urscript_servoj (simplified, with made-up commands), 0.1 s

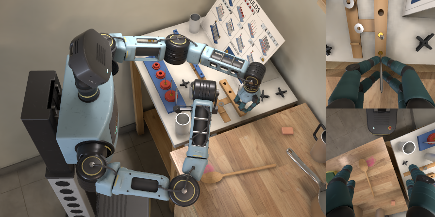R joints 85 17 -65 100 89 -114 -8, 411 -18 251, 0 0 -100, 0 100 0, 112, tips 19 -66 131, 19 66 131, -19 66 131, -19 -66 131. L joints 76 15 -73 43 -109 89 49, 625 177 71, 0 1 -100, 92 39 1, 1, tips 18 9 131, 19 -8 131, -19 -7 131, -19 9 131. Torso joints 755. Base. Camera 271 -752 1550, 1 53 -85, 100 -1 0
right: servoj([1.4845, 0.2913, -1.1401, 1.7436, 1.5529, -1.9856, -0.1417])
right: rq_move(0)
right: set_thumb([0.019, -0.066, 0.131])
right: set_index([0.019, 0.066, 0.131])
right: set_middle([-0.019, 0.066, 0.131])
right: set_ring([-0.019, -0.066, 0.131])
left: servoj([1.3320, 0.2696, -1.2727, 0.7510, -1.9061, 1.5535, 0.8523])
left: rq_move(253)
left: set_thumb([0.018, 0.009, 0.131])
left: set_index([0.019, -0.008, 0.131])
left: set_middle([-0.019, -0.007, 0.131])
left: set_ring([-0.019, 0.009, 0.131])
set_torso([0.755])
set_base([0.000, 0.000, 0.0000])

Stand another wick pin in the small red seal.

left: servoj([1.3371, 0.2718, -1.2713, 0.7563, -1.9045, 1.5604, 0.8548])
left: rq_move(255)
left: set_index([0.019, -0.006, 0.131])
left: set_middle([-0.019, -0.005, 0.131])
left: set_ring([-0.019, 0.006, 0.131])
set_base([0.000, 0.000, -0.0005])
